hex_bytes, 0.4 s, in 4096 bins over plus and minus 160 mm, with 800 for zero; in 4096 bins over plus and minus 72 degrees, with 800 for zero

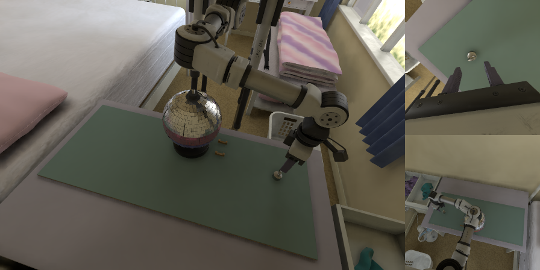R 304 491 318, 0 100 1, -57 0 -82, 52. Base. Camera 604, 5 76 64, 100 -7 0

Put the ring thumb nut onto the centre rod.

80C80294080080080085F800800800
